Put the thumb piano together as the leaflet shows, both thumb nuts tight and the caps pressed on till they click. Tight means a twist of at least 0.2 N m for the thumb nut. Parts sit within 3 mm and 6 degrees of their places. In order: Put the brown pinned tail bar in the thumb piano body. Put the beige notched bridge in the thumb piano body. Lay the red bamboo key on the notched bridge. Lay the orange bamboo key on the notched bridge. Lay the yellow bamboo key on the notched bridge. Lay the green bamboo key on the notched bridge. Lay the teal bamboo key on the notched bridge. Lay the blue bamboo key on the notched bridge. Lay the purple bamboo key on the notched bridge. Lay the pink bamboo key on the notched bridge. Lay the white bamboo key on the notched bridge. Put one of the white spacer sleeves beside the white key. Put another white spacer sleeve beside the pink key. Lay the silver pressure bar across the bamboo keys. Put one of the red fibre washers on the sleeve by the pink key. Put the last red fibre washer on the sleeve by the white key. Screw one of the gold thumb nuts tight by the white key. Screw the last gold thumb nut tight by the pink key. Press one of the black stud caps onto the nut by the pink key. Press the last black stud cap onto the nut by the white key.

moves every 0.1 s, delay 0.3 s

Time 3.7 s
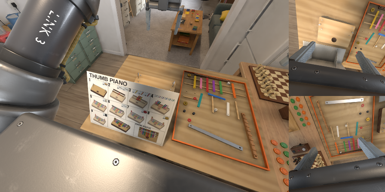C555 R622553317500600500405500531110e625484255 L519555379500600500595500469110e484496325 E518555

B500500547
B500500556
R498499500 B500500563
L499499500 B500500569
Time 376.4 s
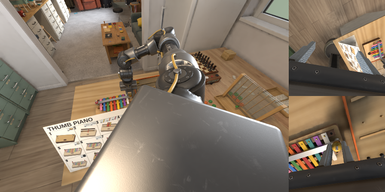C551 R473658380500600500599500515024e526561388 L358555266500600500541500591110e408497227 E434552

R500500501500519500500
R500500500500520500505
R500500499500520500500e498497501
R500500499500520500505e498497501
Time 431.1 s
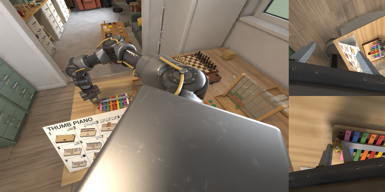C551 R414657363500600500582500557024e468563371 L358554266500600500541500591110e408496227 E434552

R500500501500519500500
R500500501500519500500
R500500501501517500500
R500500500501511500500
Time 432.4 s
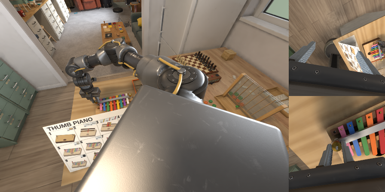C551 R414657363500600501600500505024e469566371 L358554266500600500541500591110e408496227 E434552

R501500501500519500500e500496501
R501500501500519500500
R500500500500519500500
R500500500500519500500
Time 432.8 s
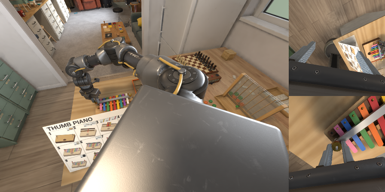C551 R414657364500600500597500478024e469565371 L358554266500600500541500591110e408496227 E434552

R500500500500519500500e500499500
R500500500500519500500e499496500
R500500500500519500500e500497500
R500500500500519500500
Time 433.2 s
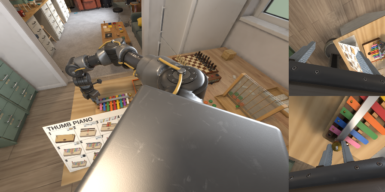C551 R414657363500600500587500451024e469566371 L358554266500600500541500591110e408496227 E434552

R500499501500519500500
R500499501500519500500
R501500500500518500500e501499501
R501500500500518500500e500496501
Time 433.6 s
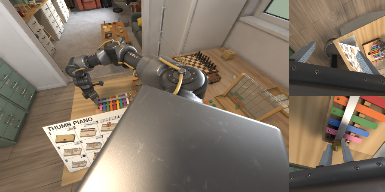C551 R414657363500600500571500429024e469566371 L358554266500600500541500591110e408496227 E434552

R501500499500519500500e500497500
R501500499500519500500
R500500499500519500500
R500500499500519500500
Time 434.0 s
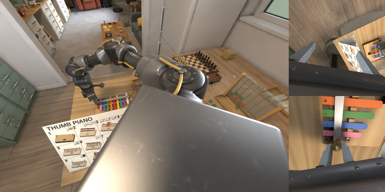C551 R414657364500600500549500413024e469565371 L358554266500600500541500591110e408496227 E434552

R500499499500519500500e500499500
R501499499500518500500e499495501
R501499499500518500500e500497501
R501499499500519500500
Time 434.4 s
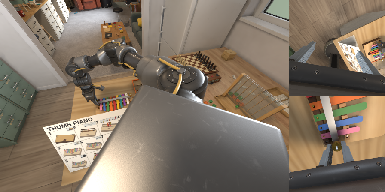C551 R414657364500600500523500403024e469567371 L358554266500600500541500591110e408497227 E434552

R501499499500519500500
R501499499500519500500
R501499499500519500500e500499500
R501499499500519500500e499495500
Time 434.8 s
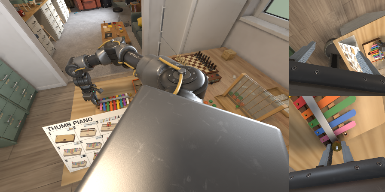C551 R414657363500600500496500400024e469565371 L358554266500600500541500591110e408496227 E434552

R501499499500518500500e500497500
R501499499500519500500e501501500
R501499499500519500500e501502501
R501499499500519500500
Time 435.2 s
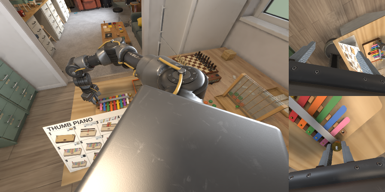C551 R414658363500600500469500405024e469566371 L358555266500600500541500591110e408497227 E434552

R500499499500519500500
R500499499500519500500
R500499499500519500500
R500499500500519500500
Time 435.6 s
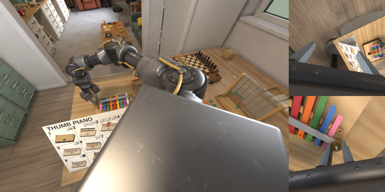C551 R414657363500600500444500417024e470566371 L358554266500600500541500591110e409496227 E434552

R501499500500517500500
R501499500500511500500
hold
hold
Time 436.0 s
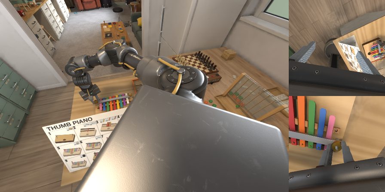C551 R414657363500600500424500436024e470567371 L358554266500600500541500591110e409496227 E434552

hold
hold
R500499500500500500515
R500499500500500500513
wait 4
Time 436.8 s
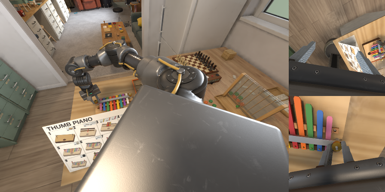C551 R414657363500600500419500441024e470568371 L358554266500600500541500591110e408496227 E434552

hold
hold
hold
hold
R500499499500496500500
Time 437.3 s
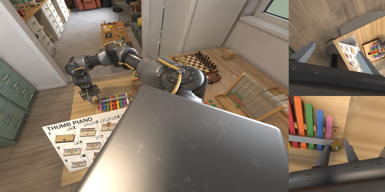C551 R414656364500600500419500441037e470568371 L358554266500600500541500591110e408496227 E434552

R500499499500490500500
R500500500500477500500
R501500500500460500500
R500500500500449500500e498489501
R500500500500445500500e497487500
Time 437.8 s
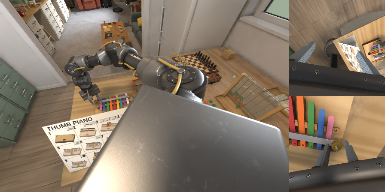C551 R414656363500600500426500433037e470568371 L358554266500600500541500591110e408496227 E434552

R500499499500444500500
R500499500500444500500
R500500500500444500500
R499500500500445500500
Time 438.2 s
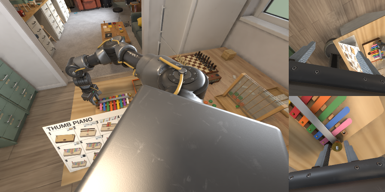C551 R414657364500600500490500401037e469565371 L358554266500600500541500591110e408497227 E434552

R500500500500445500500e495487499
R500500500500445500500
R501499500501444500500
R501499499501444500500
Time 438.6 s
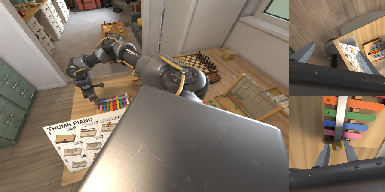C551 R414658363500600500565500424037e468561371 L358555266500600500541500591110e408497227 E434552

R500500500500445500500
R499500500500445499500
R500500500500444499500e492486495
R500499500500444500500e495488497
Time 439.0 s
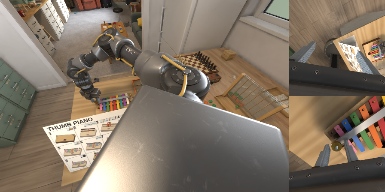C551 R414657364500600501600500494037e466556371 L358554266500600500541500591110e408497227 E434552

R500499500500444500500e498494499
R500500499500444500500e500500500
R501500500500445500500
R500499501500444500500e501499500
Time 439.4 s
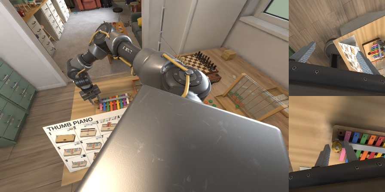C551 R414657364500600501573500569037e464552369 L358555266500600500541500591110e408497227 E434552

R500500500500444500500e500500500
R500500499500445500500e500500500
R500499499500445500500e500501501
R500499500500444500500
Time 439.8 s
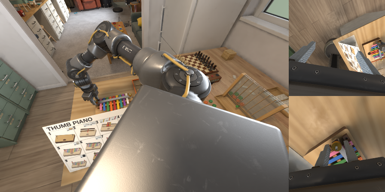C551 R414657363500600501511499599037e463550369 L358554266500600500541500591110e408496227 E434552

R501500501500445500500e500500500
R499500500500445500500e500502500
R500501499500453499500e501504499
R499500499500467500500
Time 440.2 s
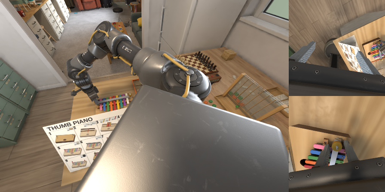C551 R414657363500600500428499569037e463550369 L358554266500600500541500591110e408497227 E434552

R500499500500483500500
R501500500500493500500
hold
hold
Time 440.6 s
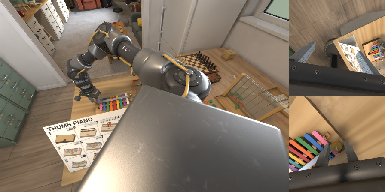C551 R414657363500600500402500518037e463551369 L358554266500600500541500591110e408497227 E434552

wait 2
R500500500501500500496
hold
R500500500500500500496
R500499500500500500496
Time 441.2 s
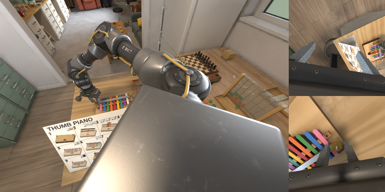C551 R414657363500600500401500515037e463551369 L358554266500600500541500591110e408497227 E434552

hold
R500500500500500500496
R500500500500500500496
hold
